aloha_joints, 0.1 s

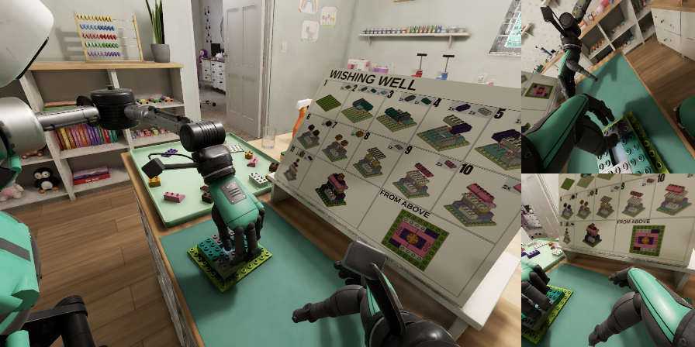R joints 91 108 -84 125 -51 32 -173, 463 -292 64, 0 70 -72, 100 0 0, 96, tips 15 -12 123, 21 106 124, 4 106 125, -13 107 122, -28 104 102. L joints 108 22 -88 108 93 -55 -6, 416 -128 52, 0 0 -100, 2 100 0, 21, tips 15 -29 124, 24 -65 125, 6 -65 125, -10 -40 66, -21 -39 60. Torso joints 106. Camera 222 -382 393, 63 62 -48, 72 -70 4
[1.890, 0.378, -1.542, 1.889, 1.632, -0.953, -0.103, 0.22, 0.015, -0.029, 0.124, 0.024, -0.065, 0.125, 0.006, -0.065, 0.125, -0.010, -0.040, 0.066, -0.021, -0.039, 0.060, 1.582, 1.882, -1.458, 2.184, -0.894, 0.564, -3.011, 1.00, 0.015, -0.012, 0.123, 0.021, 0.106, 0.124, 0.004, 0.106, 0.125, -0.013, 0.107, 0.122, -0.028, 0.104, 0.102, 0.106]

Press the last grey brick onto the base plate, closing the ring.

[1.890, 0.378, -1.542, 1.889, 1.632, -0.953, -0.103, 0.15, 0.015, -0.033, 0.124, 0.024, -0.061, 0.125, 0.006, -0.061, 0.125, -0.010, -0.040, 0.066, -0.021, -0.039, 0.060, 1.582, 1.882, -1.458, 2.184, -0.894, 0.564, -3.010, 1.00, 0.015, -0.012, 0.123, 0.021, 0.106, 0.124, 0.004, 0.106, 0.125, -0.013, 0.107, 0.122, -0.028, 0.104, 0.102, 0.106]
